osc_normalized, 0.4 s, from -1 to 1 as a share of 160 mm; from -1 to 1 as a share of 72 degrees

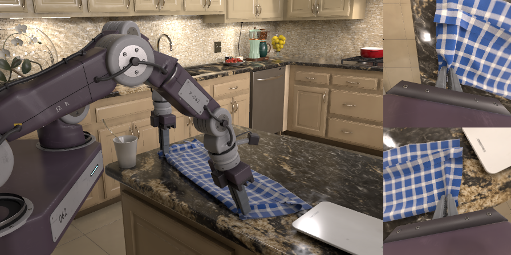R 511 136 18, 30 18 -94, 52 -85 0, 6. L 269 581 15, 0 1 -100, 52 -85 -1, 8. Camera 409 -694 480, -3 96 -28, 100 2 -3

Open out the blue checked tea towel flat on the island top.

[0.012, 0.005, 0.048, -0.004, 0.003, 0.000, 0.88, 0.006, 0.004, 0.056, 0.000, 0.000, 0.000, 0.85]
